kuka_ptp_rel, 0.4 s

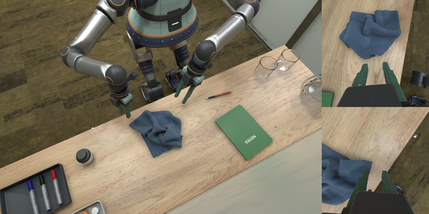R joints 53 62 -38 104 69 -109 91, 440 -389 826, 11 -11 -99, -89 -46 -5, 28. L joints 93 -2 -90 68 94 -65 -2, 490 -154 848, 13 -42 -90, -95 -31 0, 32. Torso joints 201. Camera 828 -391 1592, -40 17 -90, 44 90 -2

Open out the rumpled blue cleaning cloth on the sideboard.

R: PTP_REL {A1 2.03, A2 -3.17, A3 -6.86, A4 -4.34, A5 -2.99, A6 3.63, A7 10.77}
L: PTP_REL {A1 -4.38, A2 -2.44, A3 1.51, A4 -7.27, A5 1.53, A6 2.66, A7 -17.02}
